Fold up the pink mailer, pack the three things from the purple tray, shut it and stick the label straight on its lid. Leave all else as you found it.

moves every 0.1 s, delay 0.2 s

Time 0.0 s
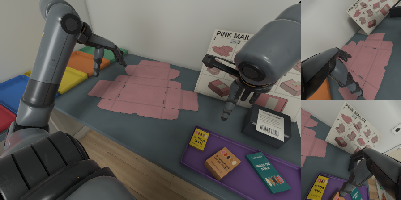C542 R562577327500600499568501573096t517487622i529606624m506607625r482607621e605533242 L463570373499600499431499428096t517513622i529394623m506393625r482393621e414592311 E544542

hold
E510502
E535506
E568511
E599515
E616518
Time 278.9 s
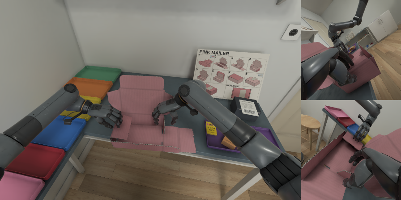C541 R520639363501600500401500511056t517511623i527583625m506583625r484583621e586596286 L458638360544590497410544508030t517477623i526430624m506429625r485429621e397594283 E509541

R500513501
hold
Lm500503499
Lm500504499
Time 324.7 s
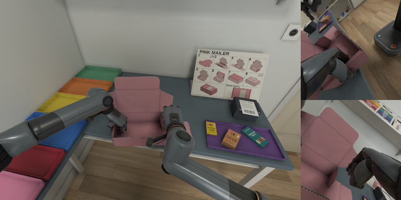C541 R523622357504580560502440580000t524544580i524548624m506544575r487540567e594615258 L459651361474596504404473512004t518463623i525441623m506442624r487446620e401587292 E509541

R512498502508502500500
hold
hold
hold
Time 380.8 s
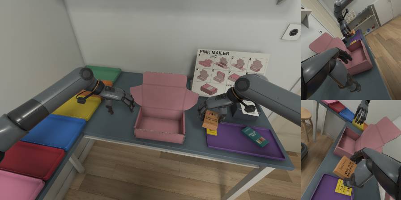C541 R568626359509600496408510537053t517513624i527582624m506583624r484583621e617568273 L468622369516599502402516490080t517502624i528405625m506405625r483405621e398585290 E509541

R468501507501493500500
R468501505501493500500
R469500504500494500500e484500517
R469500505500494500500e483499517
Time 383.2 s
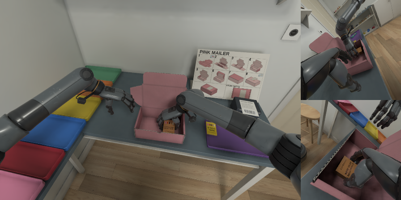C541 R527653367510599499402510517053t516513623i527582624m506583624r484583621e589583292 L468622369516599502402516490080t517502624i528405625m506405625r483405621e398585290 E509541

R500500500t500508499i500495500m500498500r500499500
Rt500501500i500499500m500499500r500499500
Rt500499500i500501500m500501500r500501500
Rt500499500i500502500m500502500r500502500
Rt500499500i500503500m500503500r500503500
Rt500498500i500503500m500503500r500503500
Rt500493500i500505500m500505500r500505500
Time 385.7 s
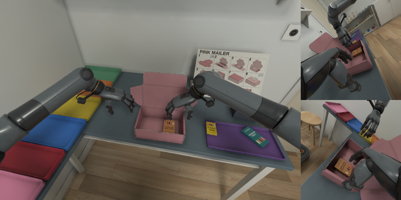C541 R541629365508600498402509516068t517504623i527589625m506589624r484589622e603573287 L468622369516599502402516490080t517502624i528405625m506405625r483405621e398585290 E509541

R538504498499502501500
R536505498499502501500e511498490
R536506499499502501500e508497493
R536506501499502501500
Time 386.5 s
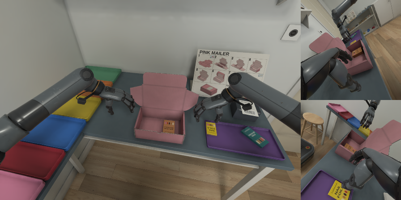C541 R574634364504600494402505520068t517504623i527589625m506589624r484589622e610573280 L468622369516599502402516490080t517502624i528405625m506405625r483405621e398585290 E509541

R524513500499501500500
R519517500
R516521500
R513524500
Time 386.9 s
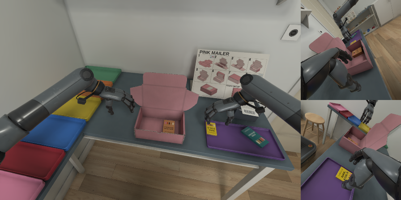C541 R586640364503600493402504522068t517504623i527589625m506589624r484589622e609576280 L468622369516599502402516490080t517502624i528405625m506405625r483405621e398585290 E509541

R510523500
R506514500
R502505500500500500500
hold
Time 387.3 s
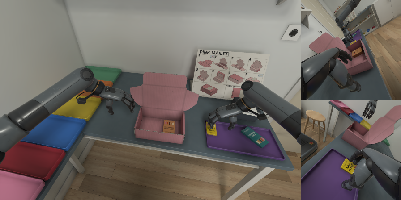C541 R592649364503600492402504522068t517504623i527589625m506589624r484589622e606579282 L468622369516599502402516490080t517502624i528405625m506405625r483405621e398585290 E509541

R499499500
hold
hold
R500503500
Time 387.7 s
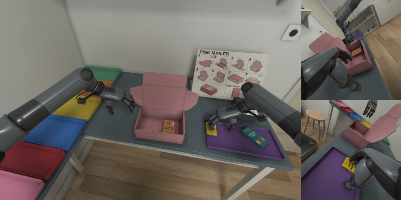C541 R592650364503600492402504521068t517504623i527589625m506589624r484589622e606579282 L468622369516599502402516490080t517502624i528405625m506405625r483405621e398585290 E509541

R500506500
R500506500
R500505500
R500504499
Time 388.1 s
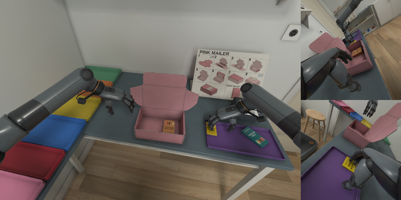C541 R592652364503600492402504522068t517504623i527589625m506589624r484589622e605580283 L468622369516599502402516490080t517502624i528405625m506405625r483405621e398585290 E509541

R500504499
hold
hold
Rm500501501
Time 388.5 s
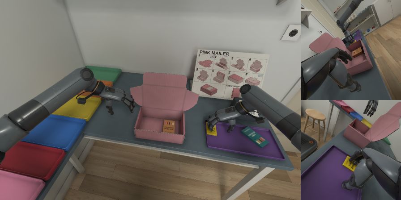C541 R592653365502600493402504522068t517504623i527589625m506588624r484589622e604580283 L468622369516599502402516490080t517502624i528405625m506405625r483405621e398585291 E509541

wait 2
R502502499
R504502498
R506502497m500501501
R507502496
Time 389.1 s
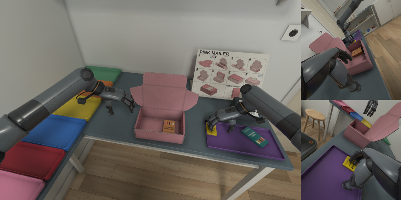C541 R592652364502600493402504522068t517504623i527589625m506590624r484589622e605580283 L468622369516599502402516490080t517502624i528405625m506405625r483405621e398585290 E509541

R507502496m500499501
R507503496m500498501e504497499
R507503496
R508502496m500497500
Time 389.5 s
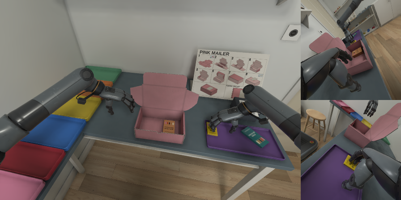C541 R595652363502600493402504522069t517504623i527589625m506591625r484589622e606579282 L468622369516599502402516490080t517502624i528405625m506405625r483405621e398585291 E509541

R508502496
R507502496m500496500
R506502497
R505502497
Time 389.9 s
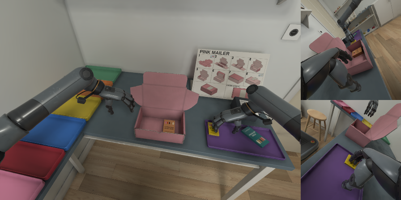C541 R597652362502600493402504522068t517504623i527589625m506590625r484589622e607579281 L468622369516599502402516490080t517502624i528405625m506405625r483405621e398585290 E509541

hold
hold
hold
R499498500m500499500
R497495501
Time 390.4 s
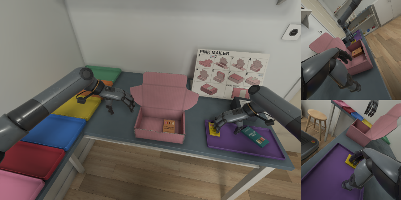C541 R599652361502600493402504521068t517504623i527589625m506588625r484589622e608579281 L468622369516599502402516490080t517502624i528405625m506405625r483405621e398585290 E509541

R494495503500500500500m500501500
R492497504500499501500
R489498505501499502500
R488499507501499502500
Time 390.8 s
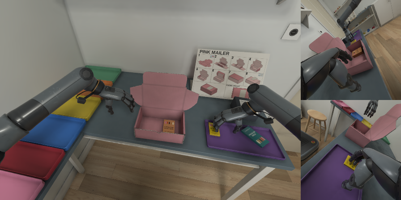C541 R596650362502600493402504521068t517504623i527589625m506588625r484589622e607578281 L468622369516599502402516490080t517502624i528405625m506405625r483405621e398585290 E509541

R488501506501499502500
R489501505
R490502503
R491502502
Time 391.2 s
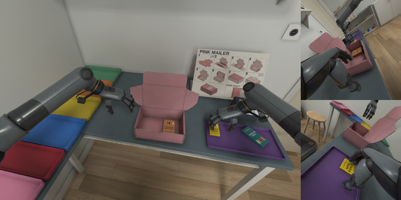C541 R591650365499600494402501520068t517504623i527589625m506588625r484589622e605579283 L468622369516599502402516490080t517502624i528405625m506405625r483405621e398585290 E509541

R494504501
R498505500
R500505500
R500504500
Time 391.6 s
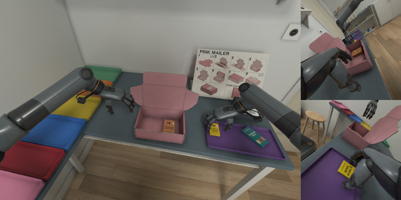C541 R588652365500600494402501520068t517504623i527589625m506589625r484589622e604580284 L468622369516599502402516490080t517502624i528405625m506405625r483405621e398585290 E509541

R501503500
R503503499
R504503499
R504503499
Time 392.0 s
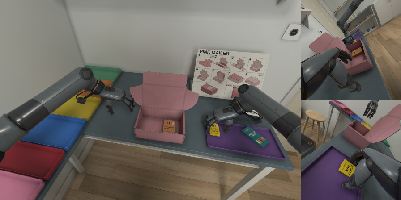C541 R589653365499600494402501520068t517504623i527589625m506589625r484589622e603581284 L468622369516599502402516490080t517502624i528405625m506405625r483405621e398585290 E509541

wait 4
Rm500500499
R501501500
hold
hold
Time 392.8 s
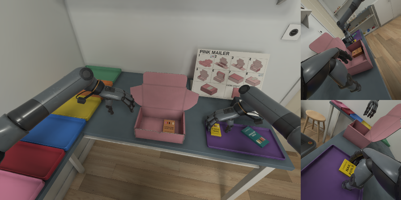C541 R590654365499600494402501520068t517504623i527589625m506589624r484589622e602581284 L468622369516599502402516490080t517502624i528405625m506405625r483405621e398585290 E509541

hold
R500501500m500500501
R500502500
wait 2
Rt500503500i500497500m500497500r500498499
Rt500506500i499494500m500495500r500496499
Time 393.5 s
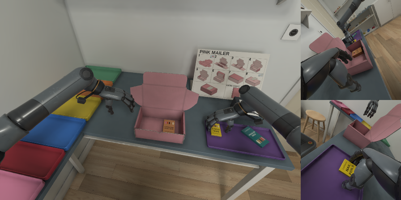C541 R590654365499600494402500520068t517504623i527589625m506589624r484589622e602581285 L468622369516599502402516490080t517502624i528405625m506405625r483405621e398585291 E509541

Rr500496500
R500502500t500505500i499495500m500495500r500495500
Rt500505500i499495500m500495500r500495500
Ri500495500r500495500
Rt500504500i500495500m500495500r500495500
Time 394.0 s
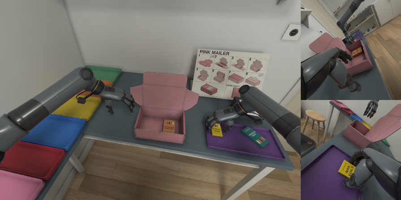C541 R590654365499600494402500520057t517510623i527582625m506585624r484583621e602581285 L468622369516599502402516490080t517502624i528405625m506405625r483405621e398585290 E509541

Rt500504500i500495500m500495501r500495500
Ri500495500r500495500
Rt500499500i500501500m500496500r500500501
Ri500501500m500495500r500501500
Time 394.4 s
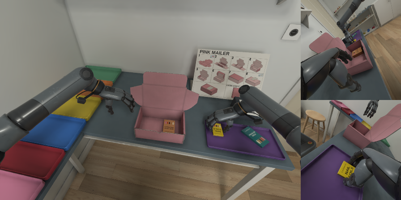C541 R590654365499600494402500520049t517514624i526577625m506581624r485578621e602581285 L468622369516599502402516490080t517502624i528405625m506405625r483405621e398585290 E509541

Rm500495500
Rm500495500
hold
Rt500505500i500498500m500499500r500499500
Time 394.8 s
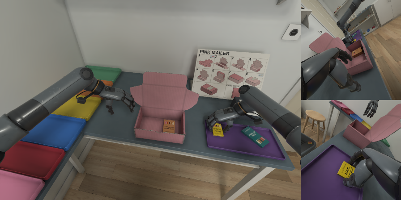C541 R590654365499600495402500520048t517512624i526578625m506577624r485578621e602581285 L468622369516599502402516490080t517502624i528405625m506405625r483405621e398585290 E509541

Rt500510499i500495499
R501499499t500514499i499493499m500498500r500498500
R500496499
R500493500t501512499i499493499m500495499
R500491500m500494498r500498500
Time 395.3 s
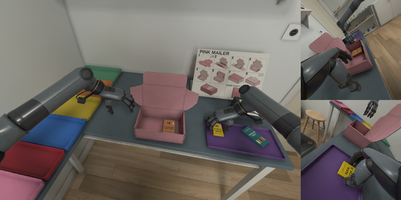C541 R590654365499600494402501520045t517515624i526576624m506578625r485577621e603581284 L468622369516599502402516490080t517502624i528405625m506405625r483405621e398585290 E509541

R499489500t501512498i499492499
R500489500m500494499
R500493500t500508499i500495500m500496501r500498500
Rt499496501i500502501m500501501r500498500
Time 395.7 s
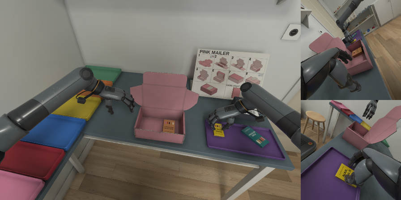C541 R590649365500600494402501520028t518526622i526569624m506572623r485576621e605579283 L468622369516599502402516490080t517502624i528405625m506405625r483405621e398585290 E509541

Rt499498502i500498501m500497501r500495500
Rt499499502i500498501m500496501r500495500
Ri500496500r500495500
Rt500505500i500495500m500495500r500495500
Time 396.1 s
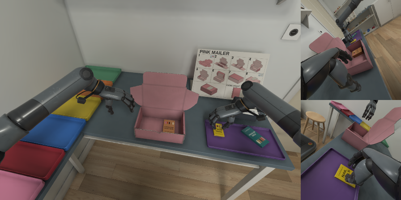C541 R590649365500600494402501520026t517525624i525567625m506569625r485571621e605579283 L468622369516599502402516490080t517502624i528405625m506405625r483405621e398585290 E509541

Rt500506500i500495500m500494500r500495500
Rt500506500i500495500m500494500r500495500
Rt500505500i500495500m500494500r500495500
Rt500505500i500495500m500494500r500495500
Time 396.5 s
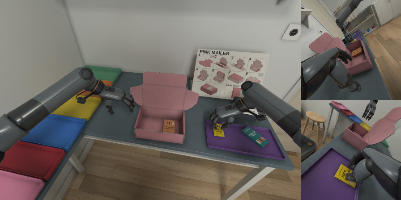C541 R590649365500600494402501520014t517531624i525562625m506562625r486565621e605579283 L468622369516599502402516490080t517502624i528405625m506405625r483405621e398585290 E509541

Rt500506500i500495500m500494500r500495500
Rt500506500i499495500m500494500r500495500
Rt500505500i499495500m500494499r500495500
Rt500501500i500501501m500495498
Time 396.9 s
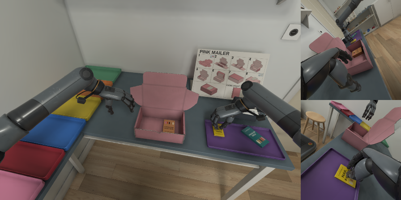C541 R590649365500600494402501520002t517537624i524556625m506555625r486559621e605579283 L468622369516599502402516490080t517502624i528405625m506405625r483405621e398585290 E509541

Rt499486502i501517503m500490490r501493496
Rt500466502i504537502m500487472r501482479
Rt501456499i504539500m500492459r501483461
Rt501467498i503534496m500499465r500489456
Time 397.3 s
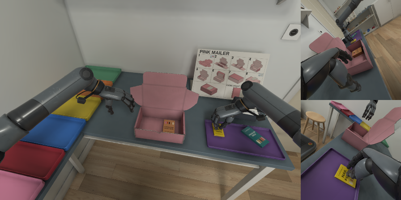C541 R590649365500600494402501520014t516527626i526571628m506543613r487549615e605579283 L468622369516599502402516490080t517502624i528405625m506405625r483405621e398585290 E509541

Rt500476495i502519495r499500468
hold
Rm500502497r500502494
Rt500502501i500501500m500502497
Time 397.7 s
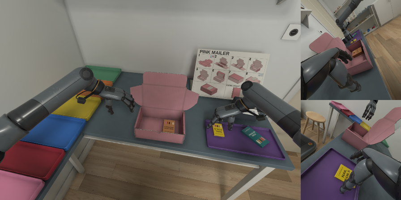C541 R590649365500600494402501520066t517490623i529602625m506542578r487539569e605579283 L468622369516599502402516490080t517502624i528405625m506405625r483405621e398585290 E509541

R500500500502498500500t500509501i499496500
R500501501505497499500t500514501i499490500e506498495
R500501501505497498500t500515496i499489499e506498495
R500500500t500512492i499490495e503499497
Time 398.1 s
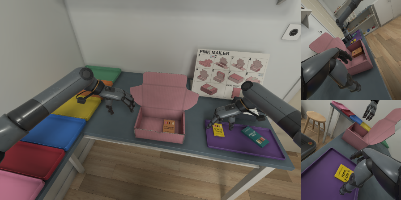C541 R590649365500600498402501518057t517497624i528596626m506544575r487540567e606579282 L468622369516599501402516490080t517502624i528405625m506405625r483405621e398585290 E509541

Rt500506494i499491490e501500499
Rt501504493i500495493
Rt500501498i500498497
Rt500504498i500498501m500500499r500501499
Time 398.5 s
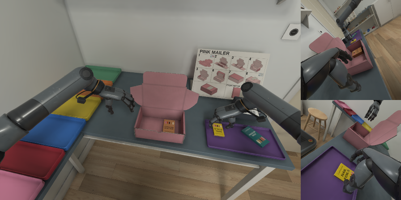C541 R590649366501600500401501516038t517509616i527583617m506544575r487540567e607578281 L468621369516599502402516490080t517502624i528405625m506405625r483405621e398585290 E509541

Rt499500500i500500499
R500499500t500503500i500497499
Rt501505500i500495499m500500497r500500497
Ri500494499
Rt500497499i500502499m500500501r500500501
hold
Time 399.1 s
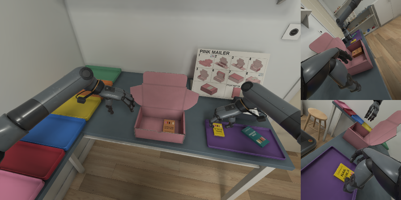C541 R590648366501600500401501516030t518515615i527578616m506544572r487541564e607578282 L468621369516599502402516490080t517502624i528405625m506405625r483405621e398585290 E509541

hold
Rt500496503i500506504m500500507r500500501
Rt500490507i501513508m500505524
Rt500482509i502520508m500529544
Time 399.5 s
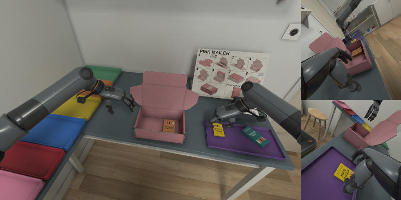C541 R590649366501600500401501516037t517509614i527583616m506544576r487541567e607578282 L468621369516599502402516490080t517502624i528405625m506405625r483405621e398585290 E509541

Rt500481505i502518503m500552541
Rm500552525
Ri500503499m500534507
Rt500498499m500516500
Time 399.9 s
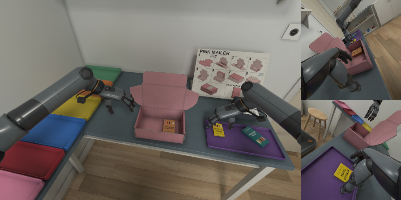C541 R590649366501600500401501516090t517490623i529605624m506588624r487541567e607578282 L468621369516599502402516490080t517502624i528405625m506405625r483405621e398585290 E509541

Rm500509499
Rt500499500m500506500
hold
hold
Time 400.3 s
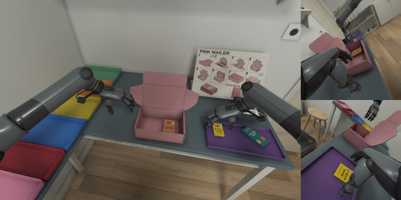C541 R590649366501600500401501516096t517488622i529606623m506606624r487541567e607578282 L468621369516599502402516490080t517502624i528405625m506405625r483405621e398585290 E509541

hold
R501501500t500512502i499490502m500494500
R502503500t500511502i498484502m500489500
R503504500501501500500t500512501i499485501m500489500
R503504500t500511500i499489500m500489500
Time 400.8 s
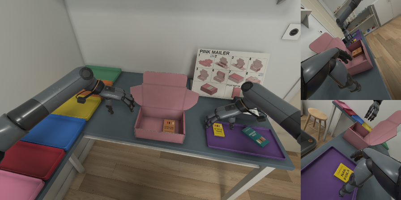C541 R590649366501600500401501516093t517493623i529601625m506604625r487541567e606578282 L468621369516599502402516490080t517502624i528405625m506405625r483405621e398585290 E509541

R502504500t500510500i500497500m500488500
R500505501t500505500i500496500m500490500
Rt500504500m500495500
Rt500503500i500500499m500501500
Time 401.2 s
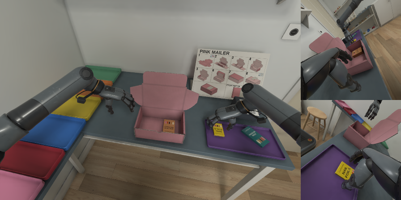C541 R591651366501600500401501517066t517506624i527588625m506589625r487541567e606579282 L468621369516599502402516490080t517502624i528405625m506405625r483405621e397585290 E509541

Rt500509500i500498500m500498500r500500498
Rt500501500i500499500m500499500r500499500
hold
R500503500500500501500t500496500r500500501
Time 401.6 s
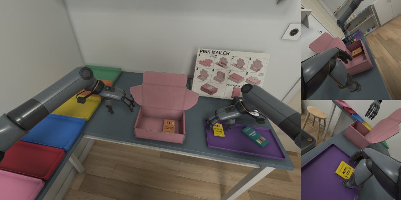C541 R591651366501600500401501517057t517512624i527586625m506586625r487541566e606579282 L468621369516599502402516490080t517502624i528405625m506405625r483405621e398585290 E509541

R501506500
R500506499500500501500
R500504499
hold
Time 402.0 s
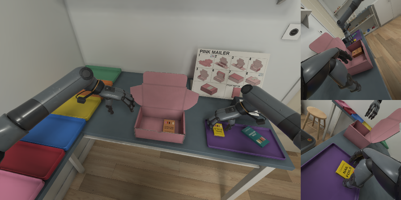C541 R591653366500600500401500517060t517509624i527585625m506585625r487540567e605580282 L468621369516599502402516490080t517502624i528405625m506405625r483405621e398585290 E509541

hold
Rt500502500i500498500m500497500
Rt500504500i500495500m500495500
Rm500495500
Rt500504500i500495500m500495500
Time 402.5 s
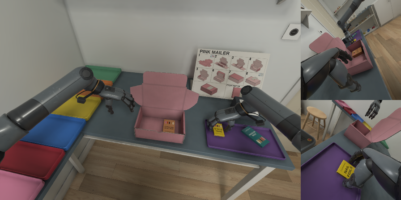C541 R591654366500600500401500517058t517509624i527584625m506584625r487540567e605581282 L468621369516599502402516490080t517502624i528405625m506405625r483405621e398585290 E509541

Rt500504500i500495500m500495500
Rt500504500i500495500m500495500
Rt500504500i500495500m500494500
Rt500501500i500499500m500499500
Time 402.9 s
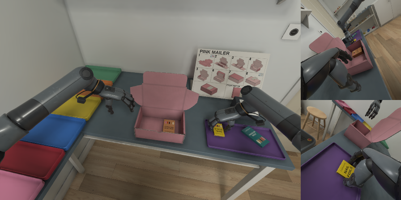C541 R591654366500600500401500517048t517513624i526578625m506578625r487540567e605581282 L468621369516599502402516490080t517502624i528405625m506405625r483405621e398585290 E509541

Rt500505499i500498499m500498499r500500498
Rt500507499r500500497
Rt500508499i500497500m500496499
Ri500496500r500500497
Rr500500497
